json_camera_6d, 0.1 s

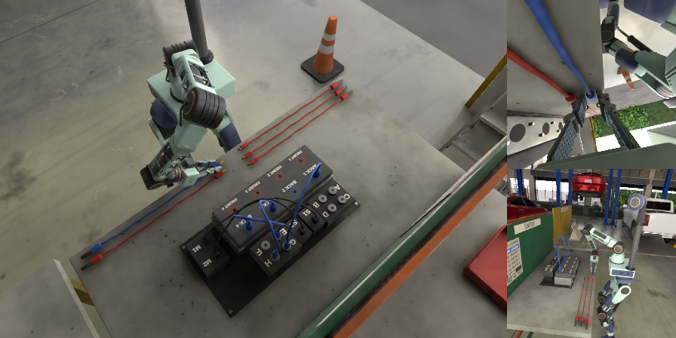R -157 -10 1318, 62 -13 78, -63 -67 39, 25. Base. Camera 1161, -1 -50 -87
{"arm": {"position": [-0.157, -0.010, 1.318], "rotation": [-0.468, 0.732, 0.495, -0.633, -0.669, 0.389], "gripper": 0.025}, "base": [0.000, 0.000, 0.000]}

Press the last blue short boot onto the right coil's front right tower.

{"arm": {"position": [-0.157, -0.010, 1.318], "rotation": [-0.469, 0.732, 0.494, -0.633, -0.669, 0.389], "gripper": 0.007}, "base": [0.000, 0.000, 0.000]}
